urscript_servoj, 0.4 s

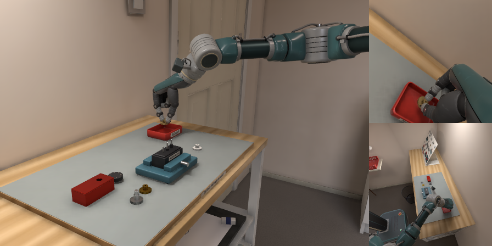R joints 78 43 -84 86 49 -61 55, 682 -173 64, 5 0 -100, 100 -5 5, 0, tips 15 36 124, 16 56 125, 7 44 66, -10 42 59, -22 41 53. Torso joints 629. Base. Camera 240 559 318, 44 -85 -30, -88 -47 2
servoj([1.3544, 0.7500, -1.4622, 1.5013, 0.8627, -1.0613, 0.9531])
rq_move(255)
set_thumb([0.015, 0.036, 0.124])
set_index([0.016, 0.056, 0.125])
set_middle([0.007, 0.044, 0.066])
set_ring([-0.010, 0.042, 0.059])
set_little([-0.022, 0.041, 0.053])
set_torso([0.629])
set_base([0.000, 0.000, 0.0000])

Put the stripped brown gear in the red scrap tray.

servoj([1.3407, 0.7470, -1.4636, 1.4951, 0.8496, -1.0504, 0.9589])
rq_move(254)
set_thumb([0.016, 0.041, 0.123])
set_index([0.016, 0.052, 0.123])
set_middle([0.007, 0.044, 0.068])
set_ring([-0.010, 0.042, 0.060])
set_little([-0.022, 0.040, 0.054])
